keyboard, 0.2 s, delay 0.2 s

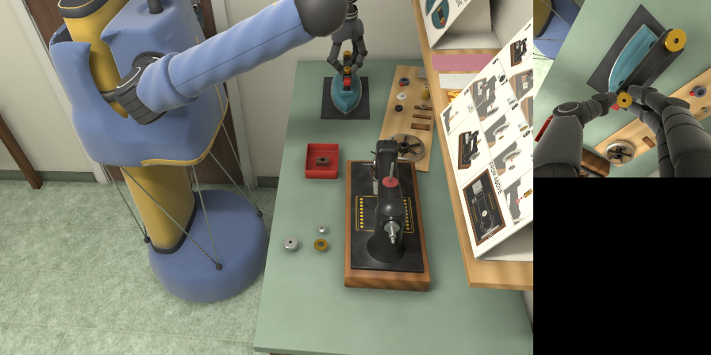R 189 866 1383, 0 100 0, 89 0 46, 16, tips 0 -19 176, 15 18 177, -15 20 178. Base. Camera 1801, -7 70 71, 100 9 0

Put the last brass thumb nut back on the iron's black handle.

> r1 x15 thumb 0 -4 2 index 0 3 1 middle 0 3 0
